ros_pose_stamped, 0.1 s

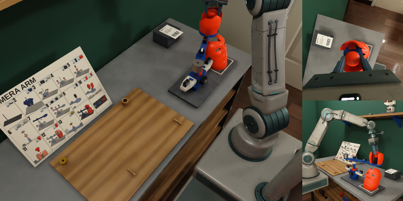R 486 -371 295, 9 -24 -97, -93 -36 0, 45. Base. Camera 50 613 946, 39 -49 -78, -78 -63 0
pose: {position: {x: 0.4861, y: -0.3710, z: 0.2955}, orientation: {x: 0.818, y: -0.560, z: 0.107, w: 0.073}}
gripper: {position: 0.0451}
base: {forward: 0.0000, left: 0.0000, turn_left: 0.000}

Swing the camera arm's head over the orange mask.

pose: {position: {x: 0.4637, y: -0.3778, z: 0.2954}, orientation: {x: 0.785, y: -0.606, z: 0.103, w: 0.078}}
gripper: {position: 0.0422}
base: {forward: -0.0001, left: -0.0001, turn_left: 0.000}
